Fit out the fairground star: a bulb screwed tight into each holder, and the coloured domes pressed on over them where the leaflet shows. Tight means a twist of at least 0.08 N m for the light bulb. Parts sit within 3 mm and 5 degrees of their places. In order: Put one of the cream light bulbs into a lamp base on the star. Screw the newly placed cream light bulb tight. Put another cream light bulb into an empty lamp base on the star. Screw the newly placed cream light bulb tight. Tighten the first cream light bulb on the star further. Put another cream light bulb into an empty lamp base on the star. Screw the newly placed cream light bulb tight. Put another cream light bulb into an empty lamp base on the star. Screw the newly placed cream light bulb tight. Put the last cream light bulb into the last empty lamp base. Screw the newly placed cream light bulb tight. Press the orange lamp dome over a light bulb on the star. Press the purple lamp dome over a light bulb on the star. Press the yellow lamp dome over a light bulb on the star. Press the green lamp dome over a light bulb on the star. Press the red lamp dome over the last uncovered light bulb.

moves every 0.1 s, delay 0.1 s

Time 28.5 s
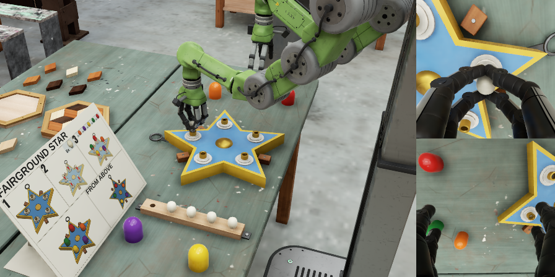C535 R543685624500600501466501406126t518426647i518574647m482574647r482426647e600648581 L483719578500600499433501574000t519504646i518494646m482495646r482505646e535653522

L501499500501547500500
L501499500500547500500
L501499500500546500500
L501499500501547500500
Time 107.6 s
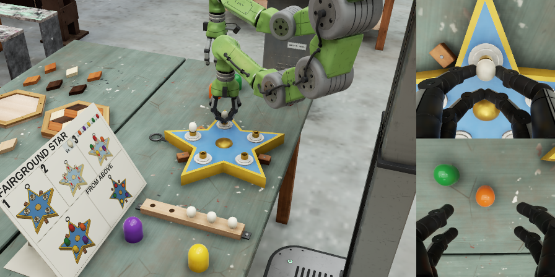C535 R504698665500600501466501406082t518451647i518549647m482549647r482451647e562644614 L510719592500600500599500490018t518517646i518482646m482494646r482504646e547655524

Li499527487
Li498527487
Li498527487
Li498527487
Lt500490497i499514495m500513494r500487494
Lt500501500i500501500m500501500r500499500
Li500499500m500499500r500501500
Lt500501500i500499500m500499500r500501500
Lt500501499i500498499m500498499r500502499
Lt500502499i500498499m500498499r500502499
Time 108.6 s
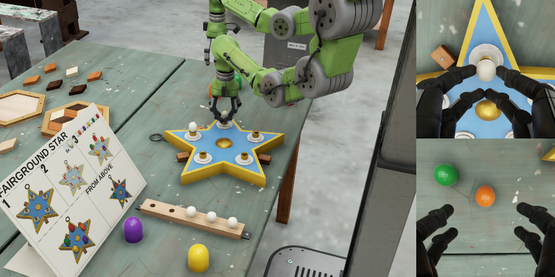C535 R504698665500600501466501406082t518451647i518549647m482549647r482451647e562644614 L510719592500600500599500488024t518520647i518480647m482492646r482506646e547655524

Lt500509500i500491500m500487500r500513500
Lt500512501i500489501m500482501r500520501
Lt500508501i500492501
Lt500502500i500498500m500490500r500512500
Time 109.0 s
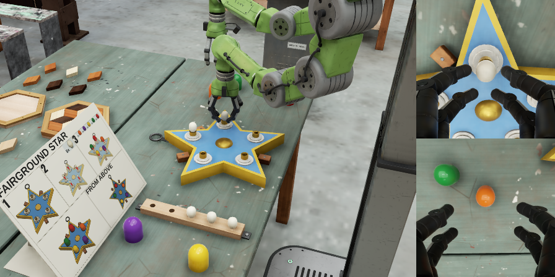C535 R504698665500600501466501406082t518451647i518549647m482549647r482451647e562644614 L510719592500600500599500489044t518530647i518471647m482475647r482524647e547655524

Lt500498500
Lm500498500
L501499499500498500500i500501500r500501500
L501499499500494500500
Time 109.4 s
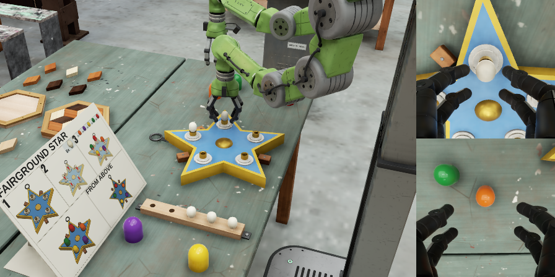C535 R504698665500600501466501406082t518451647i518549647m482549647r482451647e562644614 L510719592500600500600500491040t518528647i518472646m482473647r482527646e547655524

L502499499500488500500
L504499498500480500500
L505499499500472501500
L506500500500463501500
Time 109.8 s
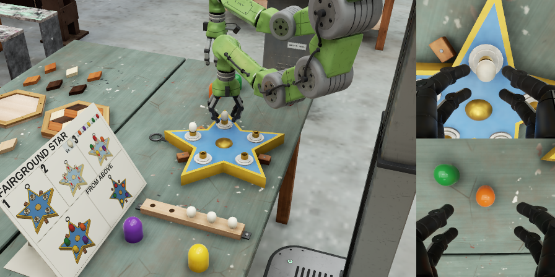C535 R504698665500600501466501406082t518451647i518549647m482549647r482451647e562644614 L511719592500600500598500519040t518528647i518472647m482472647r482527646e548655524

L507500502500457500500
L507499503500453500500
L506499504501452500500
L506499505501451500500
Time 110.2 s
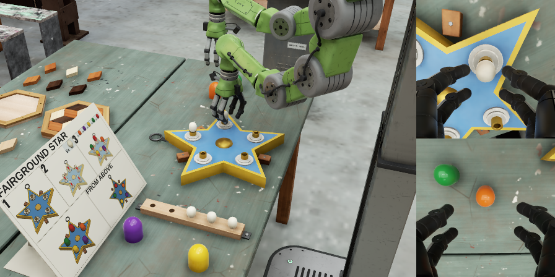C535 R504698665500600501466501406082t518451647i518549647m482549647r482451647e562644614 L514719594500600500556500583040t518528647i518472647m482472647r482527646e548656525

L504499505500451500500
L503499505500451500500
L501499506500451500500
L499499507500451500500
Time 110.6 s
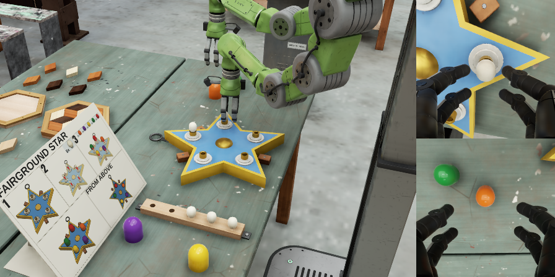C535 R504698665500600501466501406082t518451647i518549647m482549647r482451647e562644614 L515719597500600500494500600040t518528647i518472647m482472647r482527646e548656527

L498499506500451500500
L497500505500451500500
L496500505500451500500
L496499504500451500500
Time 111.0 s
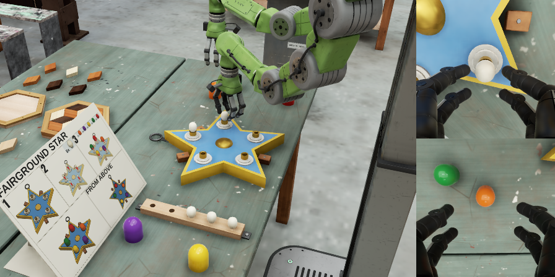C535 R504698665500600501466501406082t518451647i518549647m482549647r482451647e562644614 L514719600500600499427501569040t518528647i518472647m482472647r482527646e547655530

L495498502500451501500
L493499501500451501500
L493499500501451500500
L494499499501451500500
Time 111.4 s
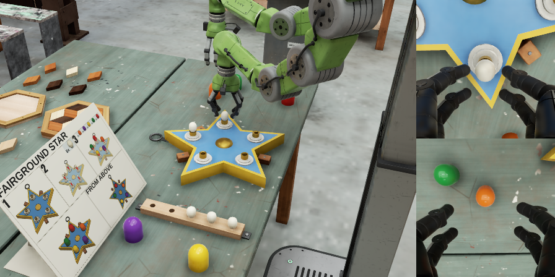C535 R504698665500600501466501406082t518451647i518549647m482549647r482451647e562644614 L511719601500600500400500501040t518528647i518472647m482472647r482527646e545655532

L493499497500453500500
L494499496500455500500
L495499496500460500500
L496499496500467500500
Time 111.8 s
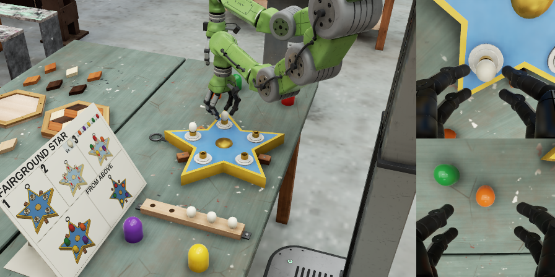C535 R504698665500600501466501406082t518451647i518549647m482549647r482451647e562644614 L507719600500600500425500433040t518528647i518472647m482472647r482527646e544655531

L498499496500476500500
L500499497500485500500
L500499497500492500500
hold
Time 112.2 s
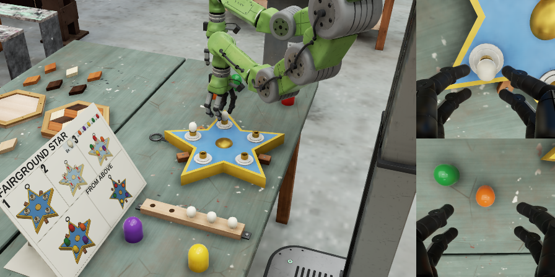C535 R504698665500600501466501406082t518451647i518549647m482549647r482451647e562644614 L507719600501600500440500420040t518528647i518472647m482472647r482527646e544655531

hold
hold
Lt501494500i500505500m500505500r500496500
hold
Lt500494500i500505500m500505500r500495500
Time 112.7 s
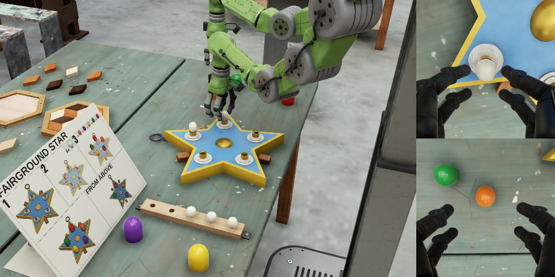C535 R504698665500600501466501406082t518451647i518549647m482549647r482451647e562644614 L507719600501600500440500420033t519524647i518475647m482475647r482525646e544655531

Lt500494500i500505500m500505500r500496500
Lt500494500i500505500m500505500r500496500
Lt500494500i500505500m500505500r500496500
Lt500499499i500505500m500505500r500496500
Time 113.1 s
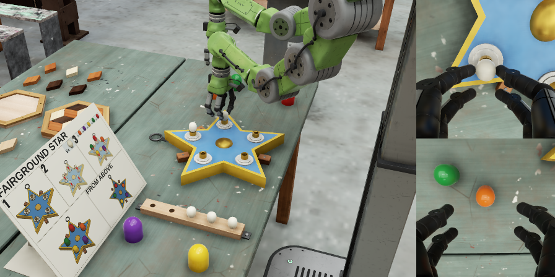C535 R504698665500600501466501406082t518451647i518549647m482549647r482451647e562644614 L507719600501600500440500420022t519518647i518480647m482481647r482520646e544655531

Lt500500499i500501500m500505500r500496500
Lm500505500r500496500
Lm500505500r500496500
Lm500505500r500496500
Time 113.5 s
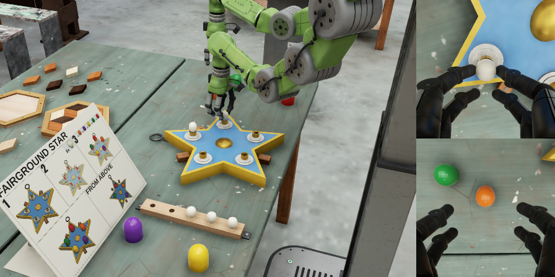C535 R504698665500600501466501406082t518451647i518549647m482549647r482451647e562644614 L507719600501600500440500420023t519520647i518480647m482487647r482516646e544655531

L501500499500502500500m500505500r500496500
L501500500500505500500m500505500r500496500
L502499500500509500500m500505500r500496500
L502499500501512500500m500505500r500495500
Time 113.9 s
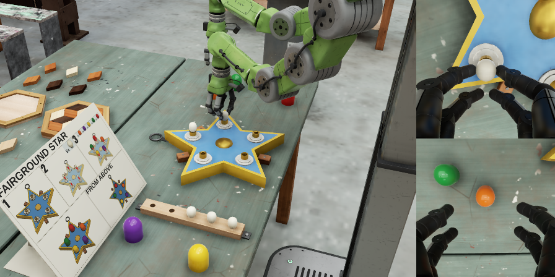C535 R504698665500600501466501406082t518451647i518549647m482549647r482451647e562644614 L507719600501600500434500424023t519520647i518480647m482492647r482512646e544655531

L503499500501516500500m500504500r500495500
L503499500500520500500r500495500
L504500501500523501500r500495500
L504499501500525501500t500496499i500508498m500507497r500494498
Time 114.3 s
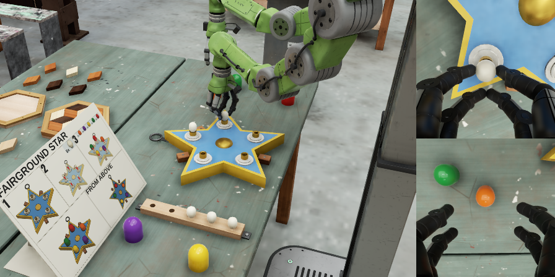C535 R504698665500600501466501406082t518451647i518549647m482549647r482451647e562644614 L508719601500600500415500447023t519519647i518480647m482494647r482508647e544655531

L504499500500526500500t500488496i500518494m500518491r500484492
L505499500500526500500t500481492i500527488m500527484r500476485
L505499500500526500500t500481492i500528487m500527483r500475484
L504499500500525500500t500480491i500528486m500528482r500474484
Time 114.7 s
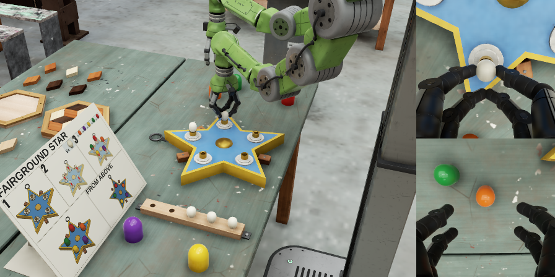C535 R504698665500600501466501406082t518451647i518549647m482549647r482451647e562644614 L510719601500600500401500488019t519517646i518483646m482496646r482506646e545654532

L504499499500525500500i500528487m500528483
L505499499500526500500
L505499499500526500500
L504499498500526500500
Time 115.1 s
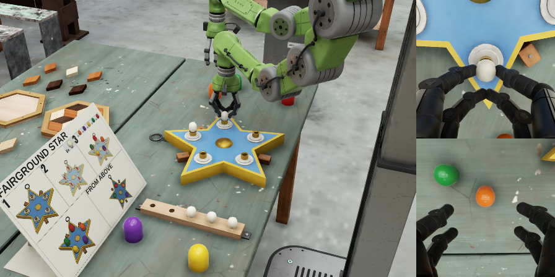C535 R504698665500600501466501406082t518451647i518549647m482549647r482451647e562644614 L512720601500600499404500527019t519517646i518482646m482496646r482506646e546654532

L504499498501526500500
L504499497501525500500
L504499497500525500500
L504499497500526500500
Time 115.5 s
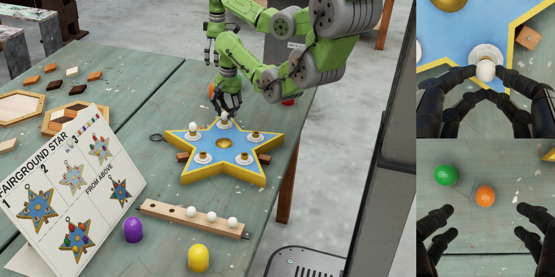C535 R504698665500600501466501406082t518451647i518549647m482549647r482451647e562644614 L513720600500600500419500558019t519517646i518482647m482496646r482506646e547655530

L504499496500526500500
L503499496500524500500
L503499496500521500500
L502499496500518500500
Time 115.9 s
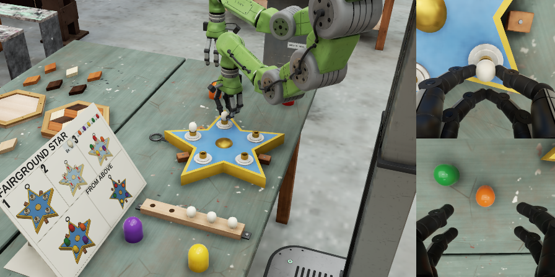C535 R504698665500600501466501406082t518451647i518549647m482549647r482451647e562644614 L515720599500600500445500583018t519517646i518482647m482496646r482506646e547656529

L502499497500514500500
L501499498500510500500
L501499498500506500500
L501499498500503500500
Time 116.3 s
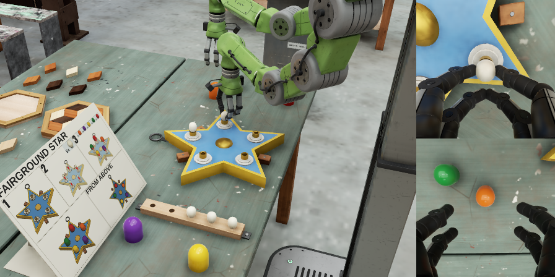C535 R504698665500600501466501406082t518451647i518549647m482549647r482451647e562644614 L515720598500600500459500591018t519517646i518482647m482496646r482506646e548656529

hold
hold
L501499499500501500500
L501499498500504500500
